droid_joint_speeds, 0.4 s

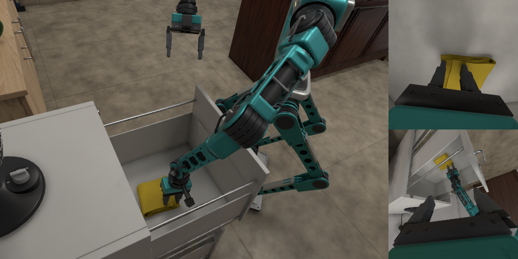R joints 115 -4 -129 83 -4 34 101, 395 173 809, -22 64 -74, -95 -32 0, 94. L joints 42 61 -106 69 72 -24 -30, 311 482 404, 10 6 -99, 82 56 12, 35. Torso joints 29. Camera 195 942 1326, 11 -66 -74, -95 -28 11

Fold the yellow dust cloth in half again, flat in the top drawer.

[0.00, 0.00, 0.00, 0.00, 0.00, 0.00, 0.00, 0.00, -0.02, -0.02, 0.00, -0.04, 0.02, 0.02, -0.03, 0.57, 0.000]
